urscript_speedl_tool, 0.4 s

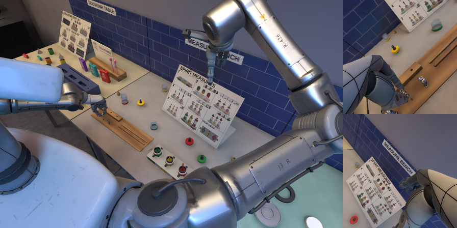R 143 392 590, 0 100 0, 35 0 93, 104, tips 9 -10 133, 25 112 135, 7 113 135, -11 113 131. L -394 831 811, 0 100 0, -77 0 -64, 1, tips 16 -37 135, 17 -62 136, 7 -47 77, -11 -44 68. Base. Camera 892, 0 72 70, 100 -1 0

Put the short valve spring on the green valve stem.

speedl(in_tool([0.000, 0.000, 0.000, 0.00, 0.00, 0.00]), a=5) # right
rq_move(0) # right
set_thumb([0.000, 0.000, 0.000]) # right
set_index([0.000, 0.000, 0.000]) # right
set_middle([0.000, 0.000, 0.000]) # right
set_ring([0.000, 0.000, 0.000]) # right
speedl(in_tool([0.049, -0.013, -0.058, 0.00, 0.00, 0.00]), a=5) # left
rq_move(255) # left
set_thumb([0.000, 0.000, 0.000]) # left
set_index([0.000, 0.000, 0.000]) # left
set_middle([0.000, 0.000, 0.000]) # left
set_ring([0.000, 0.000, 0.000]) # left
set_base([0.000, 0.000, 0.000])
